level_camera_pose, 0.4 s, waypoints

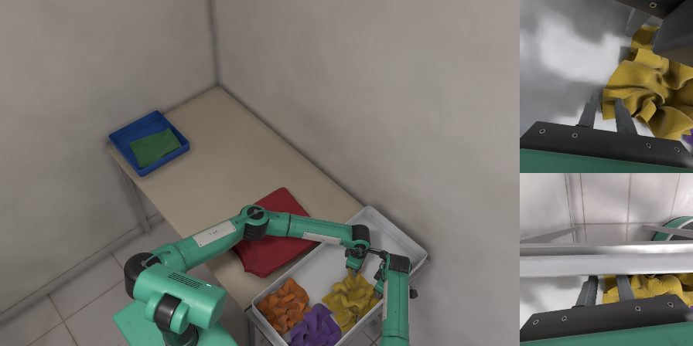R 441 1506 620, -3 100 -2, -64 -4 -77, 29. L 364 1507 708, 11 99 -11, -53 -3 -85, 28. Base. Camera 1543, 0 79 61, 100 0 0
R610876405497600498436496423029 L591877427511599489447497415028 B500500500

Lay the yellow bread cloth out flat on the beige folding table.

R610881405 L591881427
